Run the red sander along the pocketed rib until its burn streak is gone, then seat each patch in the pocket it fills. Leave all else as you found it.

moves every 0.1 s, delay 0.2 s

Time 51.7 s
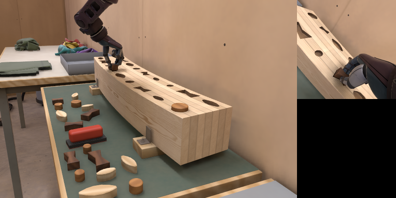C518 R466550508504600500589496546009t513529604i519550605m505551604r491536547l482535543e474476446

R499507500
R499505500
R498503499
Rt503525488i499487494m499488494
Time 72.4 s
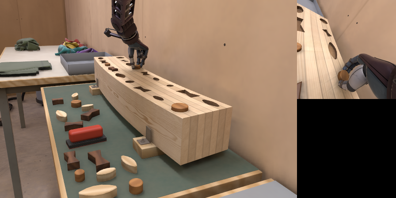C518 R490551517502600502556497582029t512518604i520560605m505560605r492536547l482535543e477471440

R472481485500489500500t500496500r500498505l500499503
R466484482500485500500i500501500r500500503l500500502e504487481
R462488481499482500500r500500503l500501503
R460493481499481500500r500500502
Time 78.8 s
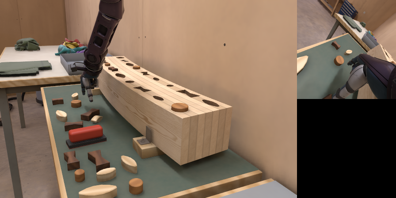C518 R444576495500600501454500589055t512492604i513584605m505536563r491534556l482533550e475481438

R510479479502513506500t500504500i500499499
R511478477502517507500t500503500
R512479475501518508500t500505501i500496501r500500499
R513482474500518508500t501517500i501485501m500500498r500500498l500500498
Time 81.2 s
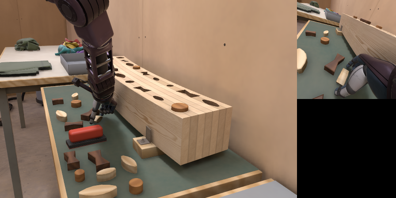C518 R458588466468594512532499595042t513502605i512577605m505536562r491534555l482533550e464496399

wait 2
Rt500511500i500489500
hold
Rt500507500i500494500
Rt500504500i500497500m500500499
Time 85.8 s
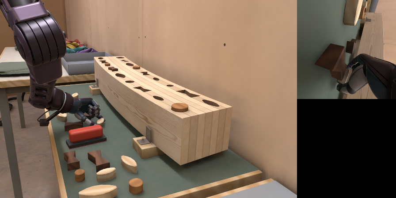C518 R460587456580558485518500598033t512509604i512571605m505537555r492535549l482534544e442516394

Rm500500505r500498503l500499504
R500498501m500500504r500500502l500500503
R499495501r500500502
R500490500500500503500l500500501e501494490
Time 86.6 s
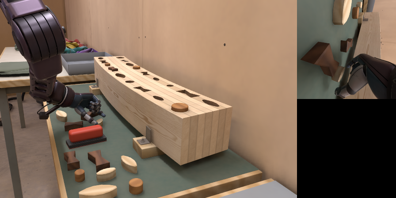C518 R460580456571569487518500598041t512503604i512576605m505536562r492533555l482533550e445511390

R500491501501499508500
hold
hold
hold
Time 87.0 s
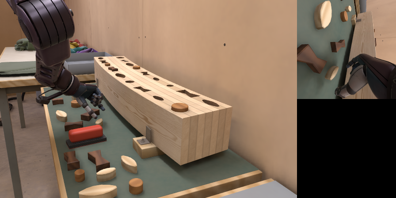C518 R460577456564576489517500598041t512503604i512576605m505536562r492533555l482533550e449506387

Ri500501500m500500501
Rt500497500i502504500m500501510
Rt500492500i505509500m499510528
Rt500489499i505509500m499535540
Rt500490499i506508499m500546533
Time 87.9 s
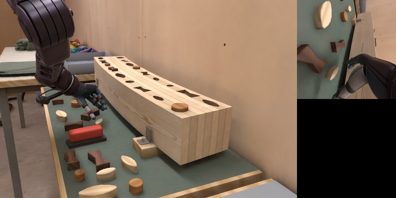C518 R460577456564576489517500598081t512490603i520588605m505587605r492533555l482533550e449506387

R497496500t500511501i500488501m500488500
R492489498500500501500i500488501m500488500
R489487497499498505500t500514501i500488500m500488500
R488491497498495510500t500511500i500490500m500489500
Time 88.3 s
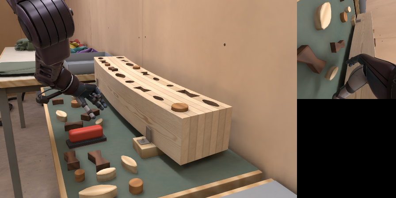C518 R459575455564576489517500598069t512498605i520579606m505580605r492533555l482533550e449505386

R487496497498492514500t500503500i500499500m500498500
R486498497498491516500t501508500i500496500m500494500r499501499l500500499
R486499497498492516500t500501500i500500499m500499500r499501501l500500501
R487501497499492517500t500506500i500497500m500496500r500501500l501500500
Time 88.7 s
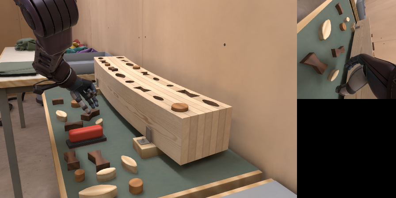C518 R453573454548588493506505600052t513508605i520573605m505572605r492534554l482533549e453498383

R487502497500492517500t500501500i500497500r500500501l500500501
R488503496500492517500t500504500m500498500
R488505496500492517500t500499500i500499500
R488506496501493517500i500499500
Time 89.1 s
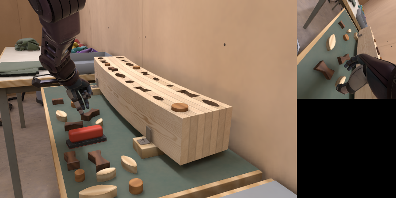C518 R447575452526597497493505600046t513511605i520569605m505569605r492534555l482533550e457491382

R490505497501494516500t500499500
R492506497501494514500
R494507499501496510500
R495509500501498506500
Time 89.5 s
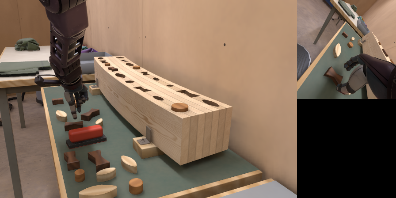C518 R443578451505600500483501599046t513510605i520569605m505569605r492534555l482533550e459488383

R496508500500499503500
R498505500500499502500
R499503501
hold
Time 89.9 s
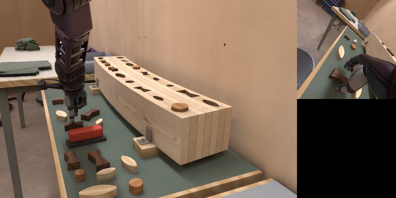C518 R441581451500600501482499598046t513510605i520569605m505569605r492534555l482533550e460489385

R499500500
hold
hold
R500509501t500512500i500488500m500488500
R500517501
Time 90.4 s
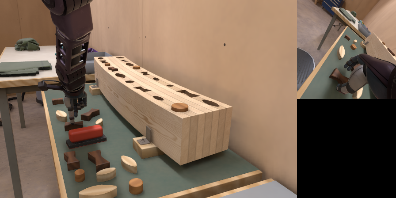C518 R441581451500600501481499598046t513510605i520569605m505569605r492534555l482533550e460490385

R500515501t500511500i500488500m500488500
R500507501499501499500t500511500i500489500m500489500
Rt500504500i500495500m500495500
R499501500500500500500t500504500i500494500m500494500
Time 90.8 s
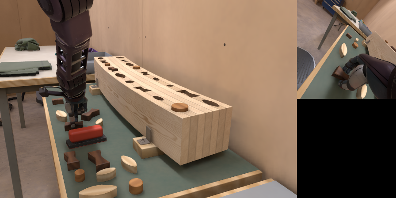C518 R442586451500600501481499598023t513521605i520556605m505557605r492534555l482533550e458493386

Rt500506498i500497499m500497499
R500499500t502518493i499491497m500492496r500500498l501500498
R499494501t503529487i498487494m499488493
R499488501t504528487i497486494m499487493r500500497
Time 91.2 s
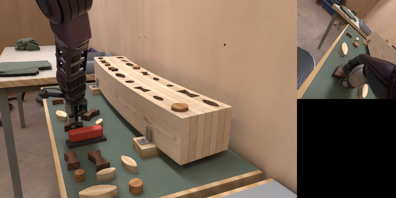C518 R441587451501600501482500598013t513525605i520551606m505551606r492534555l482533550e458494386

R500480501t504528487i497485494m499486493l501500498
R500474501t504528486r500500498
R500481502r500500498l501500498
Rt503527487r500500498l500500498
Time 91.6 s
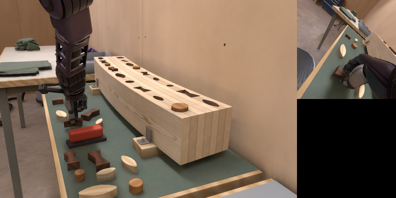C518 R442580451501600501482499598010t513528604i519551605m505551605r492534553l483533548e460488384

R499499501
Rt503525489i498485494m500487494r500500498l500500498
R500498500t503523490i498486495m500488495r500500498
R502488500500501500500i498487495l500501498
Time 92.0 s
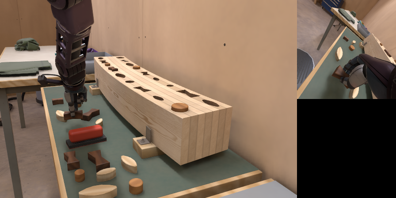C518 R442577451501600501482500598010t513528604i519551605m505551605r492534551l482533546e461487384

R505477501500504500500t502521491m498489494r500501498
R511471500500509500500t502520492i499488495m498489495
R517469498500514500500t502519493i499489496m498490495l500501499
R523469497500517500500t502520492r500501499
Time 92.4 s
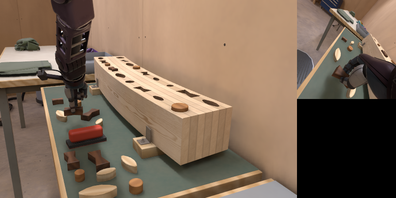C518 R443571451500600501486499599010t513528604i519551605m506551605r492534548l482534544e461481381

R527470497500518500500t502521491i498489496
R531472496500519500500t502522491m500490495
R532474495500519500500t503525489i498487494m500488494r499501500
R533475495500519500500t503526488i499486494
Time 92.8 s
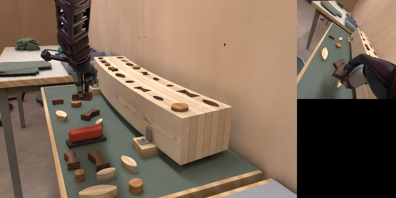C518 R453558449500600500510500599011t512527604i519551605m504551605r492535547l482535543e461469377

R534477496500519500500m500487494
R536479497500519499500t503528487i499485494m500487493
R537481497500519499500
R538484496500519500500t503527487i497486494
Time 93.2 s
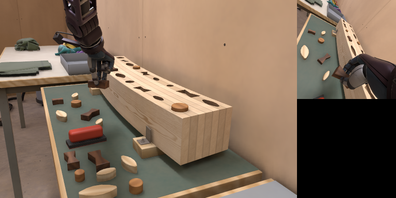C518 R467548446500600500537500593010t512528604i520550605m506551605r491536547l482535543e461460375

R539486497500519500500t504526488i497488495
R539491496499519499500t505524490i497490496m497488494
R538496496500518499500t505522490
R531505497500516500500t505522491
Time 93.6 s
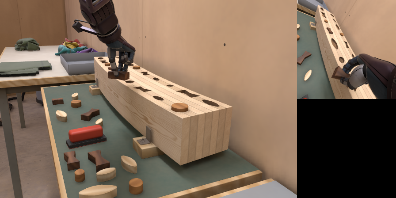C518 R483542444500600500561500579010t511528604i521550605m508551605r491536547l482535543e460456374

R522513498500513500500m498489495
R512516500500509499500
R505514500500505499500t504524490i498488496m498488495
R501510501
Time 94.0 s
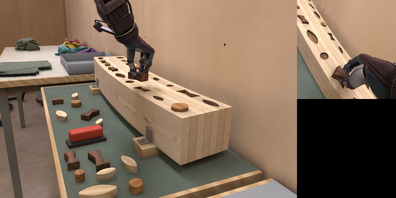C518 R495545442500600500576500564011t513527604i520550605m506551605r491536547l482535543e462462376

R499505501
hold
Rt503523491i497488495m500490495
Rt503521491i497489495
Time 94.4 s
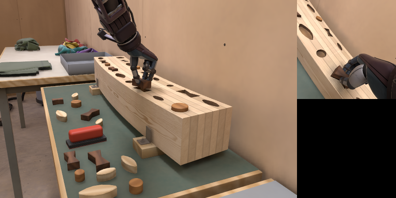C518 R496549442501600500578499562011t513527604i521551605m504550605r491536547l482535543e462464377

Rt503521492i498489496m500491496
R499501501
R500503500501501499500t503524490i498487495m500489495
R501505500502501499500m500489494
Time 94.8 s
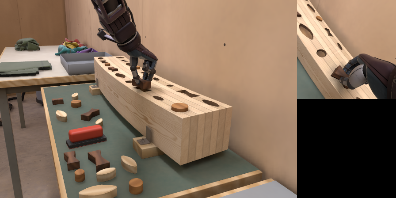C518 R496549442501600500578499562011t513527604i520551605m505550605r491536547l482535543e462464377

R501505500502500499500i498487495
R500505501t502523490
R499506501
R499506500
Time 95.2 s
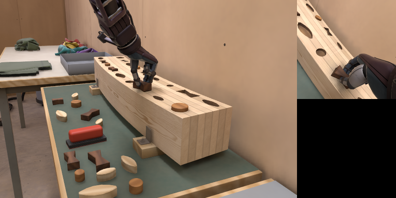C518 R496551442502600502578497562011t514527604i520551605m506550605r491536547l482535543e462465377

hold
R499502500
Rt502524490
hold
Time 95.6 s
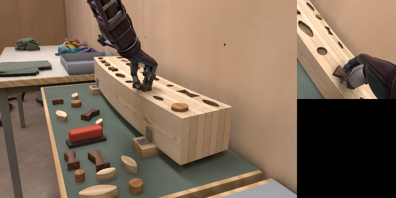C518 R496552442502600503578497562010t513527604i520551605m506550604r491536547l482535543e462466377

Rt501519493i498490496m499491496
Rt500507498i499496499m499497499
R500500500t500499500i500501500m500501500
R500496500t500496500i500503500m500503500
R499491500t500495500i500505500m500504500
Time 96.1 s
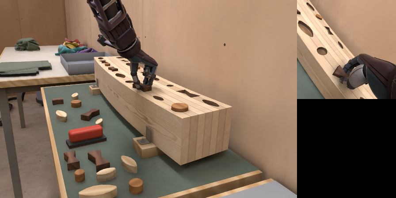C518 R496552442502600502578497562012t513527604i520552606m506552605r491536547l482535543e462466377

R497483496500501500500t500483500i501517500m500517500r500500501l500500502
R493478489500502500500t499485500i500515500m500515500r500498505l500499503
R486484475500505500500t499489500r500499504l500498505
R479493462499508500500i499503500m499503500l500499503
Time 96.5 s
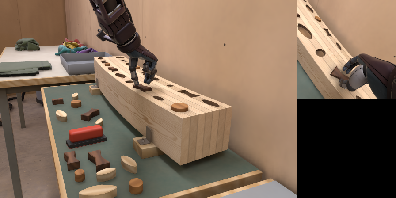C518 R495546439502600502579497561039t513514604i521565606m506565605r491535549l482534544e461460375

R475504456499509500500r500500502l500500503e488477488
R474511454500510501500
R474517455500511501500r500500502
R474521456499511501500r500500502l501500501
